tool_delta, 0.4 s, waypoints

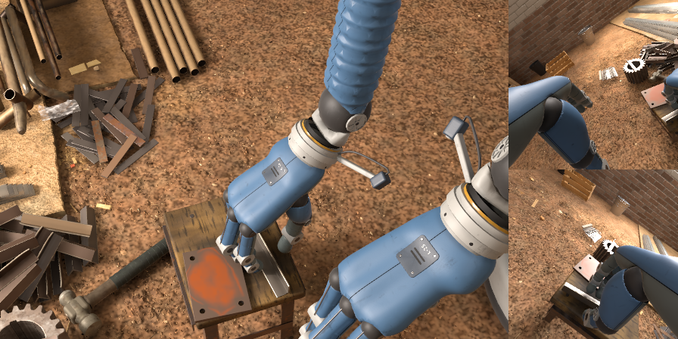R 13 1029 648, 0 100 0, -91 0 -42, 38, tips 26 43 198, 41 107 200, 11 107 199, -18 65 107. L 144 828 406, 0 100 0, 91 0 42, 154, tips 26 17 196, 37 -167 198, 7 -168 200, -22 -169 194. Camera 1259, -1 78 63, 100 1 0

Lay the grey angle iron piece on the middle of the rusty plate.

R500500500501500500487t500506500i500490500m500491500r500500500 L500500500
